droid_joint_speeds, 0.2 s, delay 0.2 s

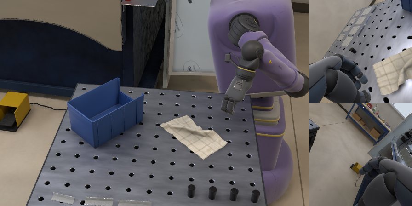R joints 125 3 -68 111 81 -115 103, 412 37 1048, 0 0 -100, 100 0 0, 83, tips 17 -11 104, 26 92 107, 7 92 107. L joints -54 42 112 116 70 -108 34, 147 665 956, -6 -14 -99, -36 -92 15, 13, tips 17 -26 106, 26 -55 107, 7 -55 107. Torso joints 181. Camera 218 1809 1815, 13 -79 -60, -98 -18 2

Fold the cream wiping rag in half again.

[0.00, 0.00, 0.00, 0.00, 0.00, 0.00, 0.00, 0.00, 0.000, 0.000, 0.000, 0.000, 0.000, 0.000, 0.000, 0.000, 0.000, 0.09, 0.02, -0.58, 0.08, -0.60, 0.19, 0.78, 0.84, 0.000, 0.000, 0.000, 0.000, 0.000, 0.000, 0.000, 0.000, 0.000, 0.000]
